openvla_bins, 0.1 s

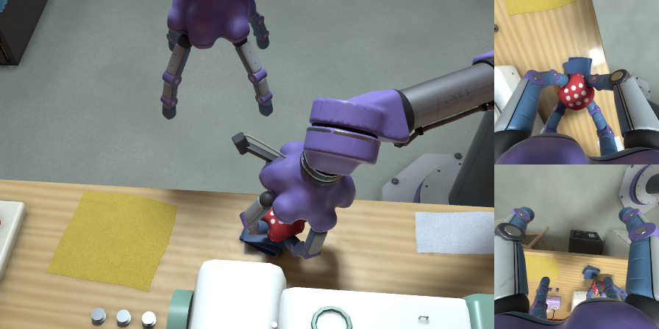R -49 -153 992, 3 59 80, 72 55 -43, 195, tips 0 -110 179, 109 0 179, 0 109 179, -109 0 179. L 57 88 925, -22 47 85, -35 -85 39, 46, tips 0 33 178, 35 -1 178, 0 -32 177, -32 0 177. Camera 1639, -3 -59 -80

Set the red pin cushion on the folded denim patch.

128 128 128 128 128 128 255 128 128 128 128 128 128 128 128 128 128 128 128 119 129 132 129 126 130 41 128 128 128 128 128 128 128 129 128 128 128 128
